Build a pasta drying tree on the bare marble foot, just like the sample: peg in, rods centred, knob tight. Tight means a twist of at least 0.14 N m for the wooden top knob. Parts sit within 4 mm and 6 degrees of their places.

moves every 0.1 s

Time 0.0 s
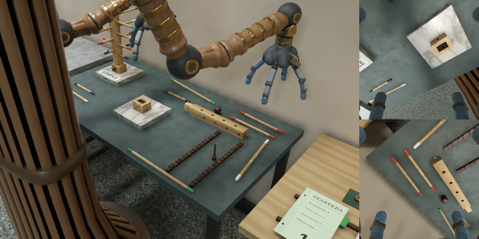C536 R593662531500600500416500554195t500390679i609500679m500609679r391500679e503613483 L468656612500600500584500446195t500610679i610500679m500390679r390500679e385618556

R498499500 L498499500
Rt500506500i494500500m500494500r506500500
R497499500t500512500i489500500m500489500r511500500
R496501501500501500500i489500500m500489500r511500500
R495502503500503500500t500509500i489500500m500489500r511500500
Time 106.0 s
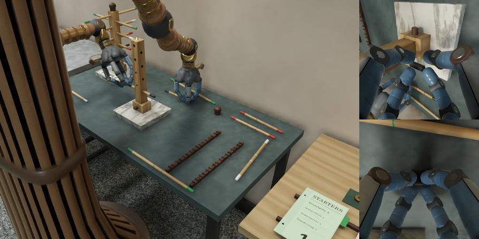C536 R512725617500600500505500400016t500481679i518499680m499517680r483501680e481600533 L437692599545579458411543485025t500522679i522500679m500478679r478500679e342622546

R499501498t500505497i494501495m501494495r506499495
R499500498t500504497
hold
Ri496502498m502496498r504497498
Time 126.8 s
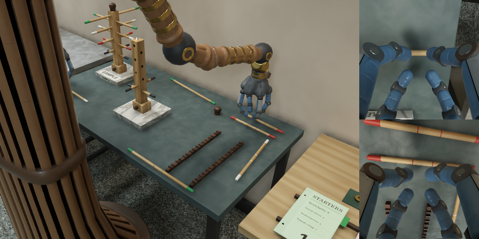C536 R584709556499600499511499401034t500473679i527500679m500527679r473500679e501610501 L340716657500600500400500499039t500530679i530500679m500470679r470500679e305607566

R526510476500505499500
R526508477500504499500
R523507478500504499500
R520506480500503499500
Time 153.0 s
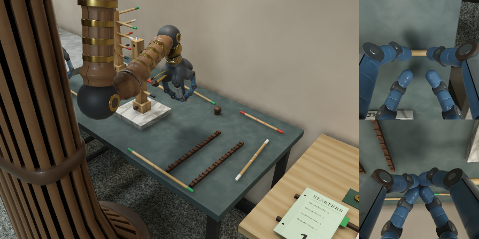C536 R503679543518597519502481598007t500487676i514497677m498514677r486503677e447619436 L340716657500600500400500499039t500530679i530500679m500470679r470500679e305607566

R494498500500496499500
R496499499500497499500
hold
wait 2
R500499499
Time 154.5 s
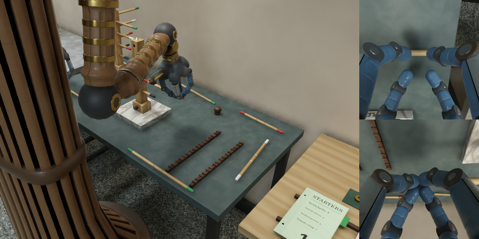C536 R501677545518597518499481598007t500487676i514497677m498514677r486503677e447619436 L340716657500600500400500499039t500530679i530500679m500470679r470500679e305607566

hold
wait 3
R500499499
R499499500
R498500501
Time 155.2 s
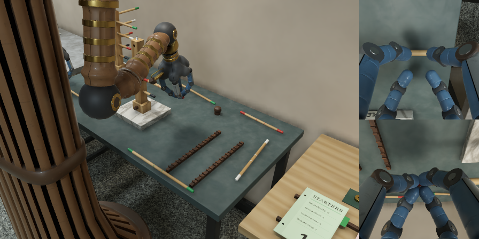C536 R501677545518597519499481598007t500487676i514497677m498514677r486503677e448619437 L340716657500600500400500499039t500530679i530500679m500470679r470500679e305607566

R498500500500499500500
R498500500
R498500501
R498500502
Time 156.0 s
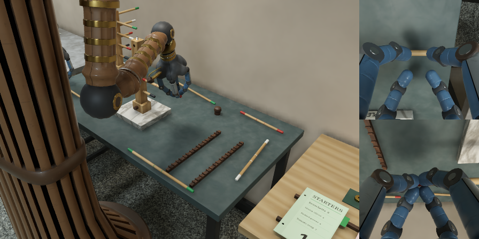C536 R498677548518597518498482598007t500487676i514497677m498514677r486503677e448619438 L340716657500600500400500499039t500530679i530500679m500470679r470500679e305607566

R497499501
R497499501
R496500502
R496500503500500500500
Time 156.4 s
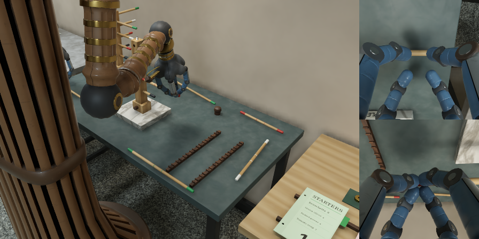C536 R497677549518597518498482598007t500487676i514497677m498514677r486503677e448620438 L340716657500600500400500499039t500530679i530500679m500470679r470500679e305607566

R496500503
R496499503
R496498503
R496499503
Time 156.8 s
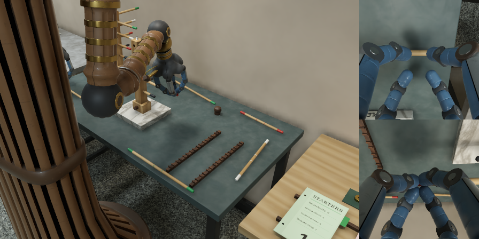C536 R495677551518597518498482598007t500487676i514497677m498514677r486503677e449620440 L340716657500600500400500499039t500530679i530500679m500470679r470500679e305607566

R496499503
R496499502
R496500501
R496500502
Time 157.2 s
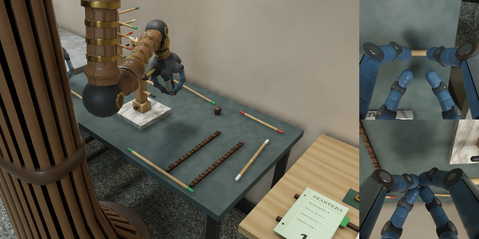C536 R493677552519597518498482598007t500487676i514497677m498514677r486503677e449620440 L340716657500600500400500499039t500530679i530500679m500470679r470500679e305607566

R496499503
R497500502
R497500501
R496500502
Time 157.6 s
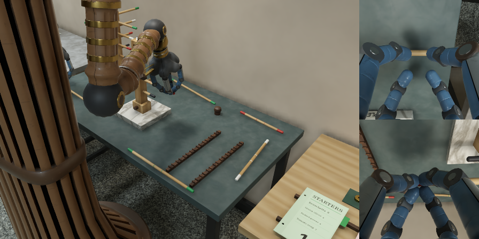C536 R491677554519597518498482598007t500487676i514497677m498514677r486503677e449620441 L340716657500600500400500499039t500530679i530500679m500470679r470500679e305607566

R496500502
R496500502
R496500503
R496500503
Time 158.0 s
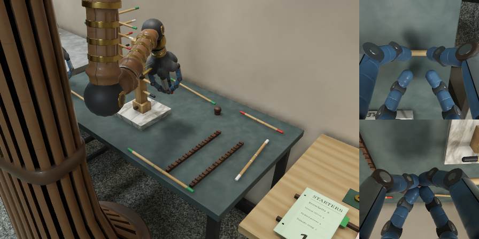C536 R489677555519597518498482598007t500487676i514497677m498514677r486503677e449621442 L340716657500600500400500499039t500530679i530500679m500470679r470500679e305607566

R496499503
R496499503
R496499503
R496499503
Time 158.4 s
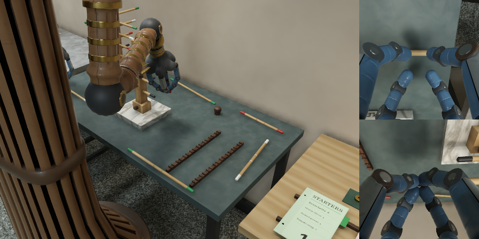C536 R488677557518597518498482598007t500487676i514497677m498514677r486503677e450621444 L340716657500600500400500499039t500530679i530500679m500470679r470500679e305607566

R496499502
R496500501
R496500501
R496499502
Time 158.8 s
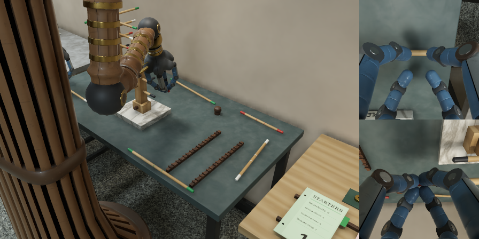C536 R486677559519597518498482598007t500487676i514497677m498514677r486503677e450621445 L340716657500600500400500499039t500530679i530500679m500470679r470500679e305607566

R495499503
R495500503
R497500503
R497499502
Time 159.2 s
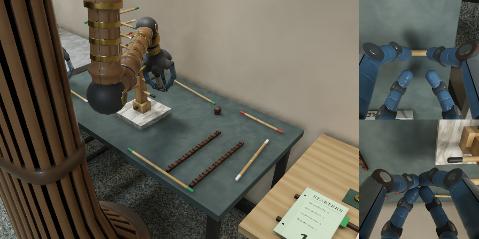C536 R484677561519597518498482598007t500487676i514497677m498514677r486503677e450622446 L340716657500600500400500499039t500530679i530500679m500470679r470500679e305607566

R496499502
R496499502
R496499503
R496499503
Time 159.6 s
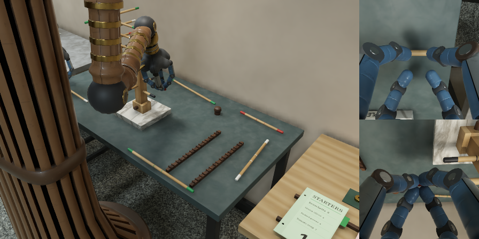C536 R482677562519597518498482598007t500487676i514497677m498514677r486503677e451622447 L340716657500600500400500499039t500530679i530500679m500470679r470500679e305607566

R496500502
R496500502
R496499502
R497499502
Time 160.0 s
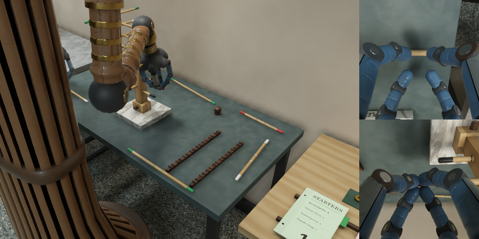C536 R480677564519597518498482598007t500487676i514497677m498514677r486503677e451622449 L340716657500600500400500499039t500530679i530500679m500470679r470500679e305607566

R497499502
R496499502
R496500502
R496500503
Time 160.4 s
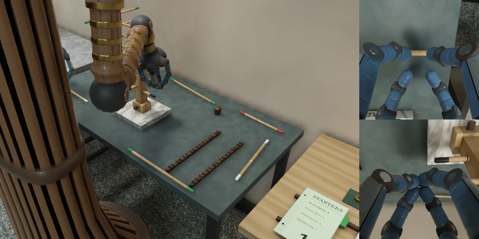C536 R478677565519597518498482598007t500487676i514497677m498514677r486503677e451622450 L340716657500600500400500499039t500530679i530500679m500470679r470500679e305607566

R496499503
R496499502
R496499502
R496499502
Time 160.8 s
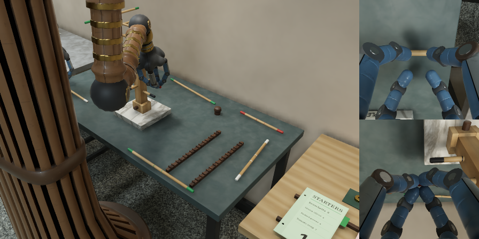C536 R477677567519597518498482598007t500487676i514497677m498514677r486503677e452623452 L340716657500600500400500499039t500530679i530500679m500470679r470500679e305607566

R496499503
R496499503
R497499502
R499499501
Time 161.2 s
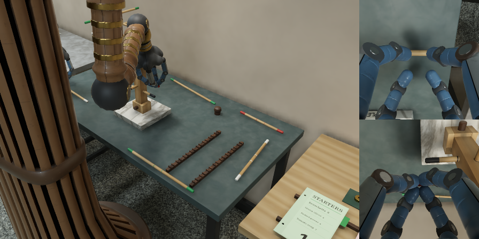C536 R475677569519597518498482598007t500487676i514497677m498514677r486503677e452623453 L340716657500600500400500499039t500530679i530500679m500470679r470500679e305607566

hold
hold
R500500499500500500500i490503494m502490494
Rt500502498i494503496m502494496r507497496
Rt500493501i504503500m502504500r496497500
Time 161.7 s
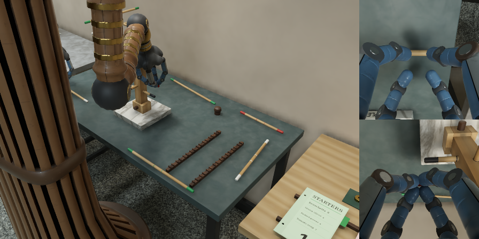C536 R475677569519597518498482598007t500487676i514497676m498514677r486503677e452623454 L340716657500600500400500499039t500530679i530500679m500470679r470500679e305607566

Rt500486502i512503502m502512502r488497502
Rt500485503i514503503m502514503r486497502
R501499498i512501502r487499502
Rt500496501i506500501m500506501r494500501
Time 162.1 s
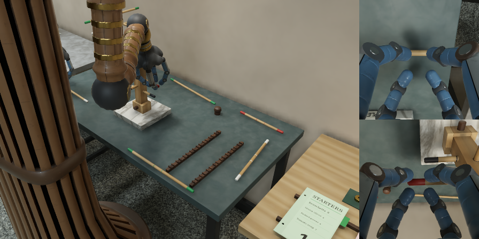C536 R475677569519597518498482598034t500473679i526500679m500526679r474500678e452623453 L340716657500600500400500499039t500530679i530500679m500470679r470500679e305607566

Ri502500500m500502500
hold
Rt500501500
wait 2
R500499498
R500498497
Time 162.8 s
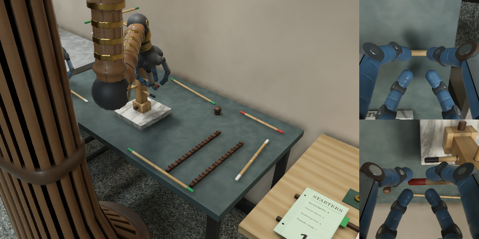C536 R475677569519597518498482598036t500472679i528500679m500528679r472500679e452623453 L340716657500600500400500499039t500530679i530500679m500470679r470500679e305607566

R501496496
R502494495
R504493493
R506493490
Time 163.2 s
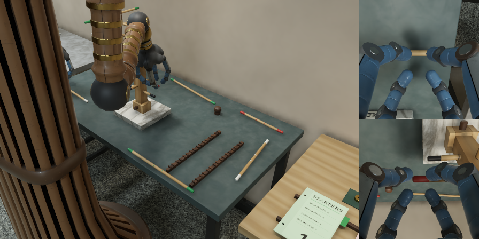C536 R476674567519597518498482598036t500472679i528500679m500528679r472500679e452623452 L340716657500600500400500499039t500530679i530500679m500470679r470500679e305607566

R508493487
R511494482
R514496476499500501500
R515498470
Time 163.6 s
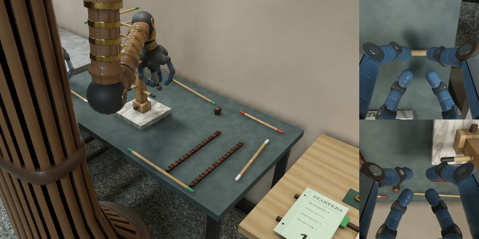C536 R481672558518597517498483598036t500472679i528500679m500528679r472500679e450622446 L340716657500600500400500499039t500530679i530500679m500470679r470500679e305607566

R517500466498500501500
R516503461497500502500
R515505458497500502500
R514506457498499502500
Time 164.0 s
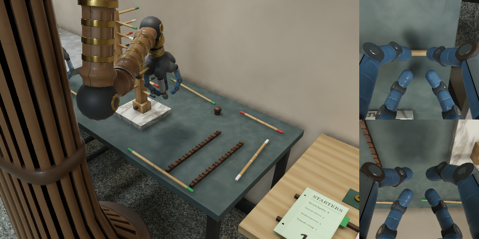C536 R487674541515598514498486599036t500472679i528500679m500528679r472500679e447618434 L340716657500600500400500499039t500530679i530500679m500470679r470500679e305607566

R513506458498499503500
R513507458497500503500
R515509456497500502500
R515512456497499502500
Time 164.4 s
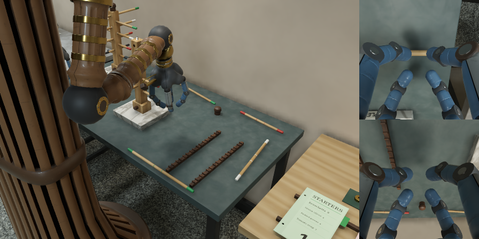C536 R493677523511599511498489599036t500472679i528500679m500528679r472500679e442613422 L340716657500600500400500499039t500530679i530500679m500470679r470500679e305607567

R513514457497499502500
R512516458497500503500
R511519459497500503500
R509522460497499503500
